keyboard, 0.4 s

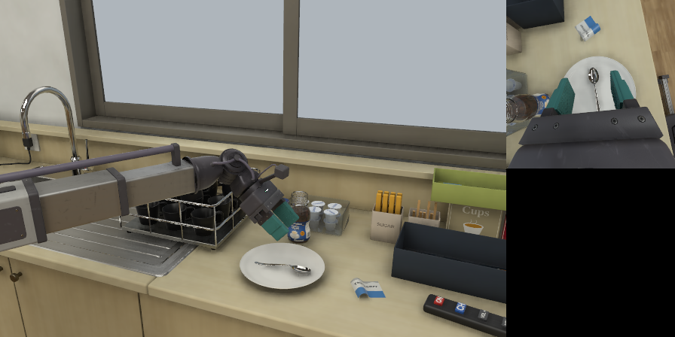R 66 443 884, 67 68 -29, -40 0 -92, 60. Camera 565, -1 33 95, 100 2 0

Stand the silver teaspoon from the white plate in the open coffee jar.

> f40
